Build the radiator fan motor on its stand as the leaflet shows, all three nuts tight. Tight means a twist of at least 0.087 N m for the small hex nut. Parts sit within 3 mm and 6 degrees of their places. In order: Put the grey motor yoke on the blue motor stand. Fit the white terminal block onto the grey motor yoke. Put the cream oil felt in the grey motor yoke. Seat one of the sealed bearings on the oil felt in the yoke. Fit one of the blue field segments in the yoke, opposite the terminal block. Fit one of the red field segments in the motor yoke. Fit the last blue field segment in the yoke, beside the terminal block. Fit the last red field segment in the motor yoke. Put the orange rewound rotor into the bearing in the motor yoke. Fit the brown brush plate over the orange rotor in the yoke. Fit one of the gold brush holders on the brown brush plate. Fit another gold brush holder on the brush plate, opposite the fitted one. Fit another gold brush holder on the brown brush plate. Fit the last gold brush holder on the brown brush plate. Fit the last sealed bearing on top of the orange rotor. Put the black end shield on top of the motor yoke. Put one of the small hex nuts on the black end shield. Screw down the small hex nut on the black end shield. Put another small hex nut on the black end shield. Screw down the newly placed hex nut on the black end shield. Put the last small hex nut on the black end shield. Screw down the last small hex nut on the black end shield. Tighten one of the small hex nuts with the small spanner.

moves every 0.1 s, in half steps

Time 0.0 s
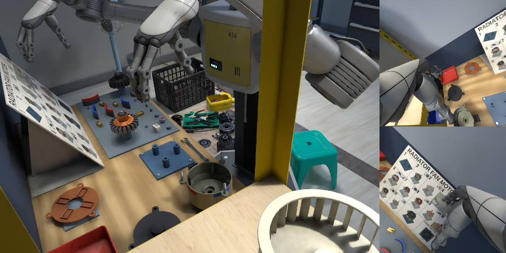C534 R391576476500600501427501432104t509490633i525612635m507613635r489613631e402565571 L487563385500600500573499568104t509510633i525388635m506387635r489387631e572569387

R502498501 L502498501
hold
R502500501e498500499 L502500501e500500498
Re498496500 Le501496498
Re499490502 Le503494497
Re497488505 Le505492497
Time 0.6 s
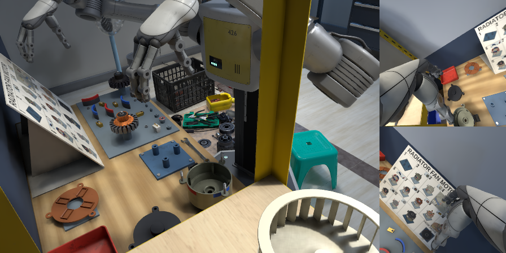C534 R391576476500600501427501432104t509490633i525612635m507613635r489613631e402564572 L487563385501600500573499568104t509510633i525388635m506387635r489387631e573568387

Re497486505 Le507488496
Re497486505 Le509488496
Re497486505 Le507488496
Re497484505 Le507486496
Re497482505 Le507486496
